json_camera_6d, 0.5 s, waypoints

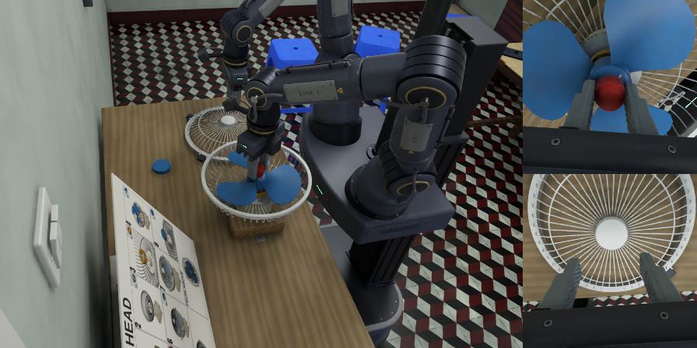R -82 -214 1277, -9 71 69, -27 -69 67, 59. L -8 -12 1026, -8 70 71, 63 -51 58, 29. Base. Camera 1678, 9 -71 -70
{"right": {"position": [-0.082, -0.214, 1.277], "rotation": [-0.958, 0.128, -0.258, -0.273, -0.687, 0.673], "gripper": 0.059}, "left": {"position": [-0.008, -0.012, 1.026], "rotation": [-0.771, -0.494, 0.402, 0.632, -0.514, 0.580], "gripper": 0.029}, "base": [0.000, 0.000, 0.000]}

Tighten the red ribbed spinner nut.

{"right": {"position": [-0.082, -0.214, 1.277], "rotation": [-0.958, 0.128, -0.258, -0.273, -0.687, 0.673], "gripper": 0.059}, "left": {"position": [-0.009, -0.013, 1.026], "rotation": [-0.469, -0.649, 0.599, 0.880, -0.287, 0.379], "gripper": 0.025}, "base": [0.000, 0.000, 0.000]}
